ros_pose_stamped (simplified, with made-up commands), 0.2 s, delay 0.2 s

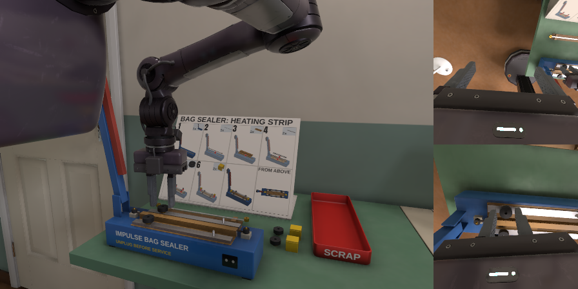R 393 -25 95, 0 0 -100, 16 -99 0, 33. L 494 290 346, 0 0 -100, 0 -100 0, 110. Base. Camera -130 -349 341, 92 33 -18, 34 -94 0
right_pose: {position: {x: 0.3931, y: -0.0254, z: 0.0946}, orientation: {x: 0.997, y: 0.078, z: -0.001, w: 0.001}}
right_gripper: {position: 0.0330}
left_pose: {position: {x: 0.4942, y: 0.2895, z: 0.3463}, orientation: {x: 1.000, y: 0.000, z: -0.001, w: 0.001}}
left_gripper: {position: 0.1100}
base: {forward: 0.0000, left: 0.0000, turn_left: 0.000}

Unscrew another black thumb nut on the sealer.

right_pose: {position: {x: 0.3928, y: -0.0256, z: 0.0869}, orientation: {x: 0.997, y: 0.078, z: 0.000, w: 0.000}}
left_pose: {position: {x: 0.4942, y: 0.2893, z: 0.3464}, orientation: {x: 1.000, y: 0.000, z: -0.001, w: 0.000}}
base: {forward: 0.0002, left: -0.0001, turn_left: 0.000}
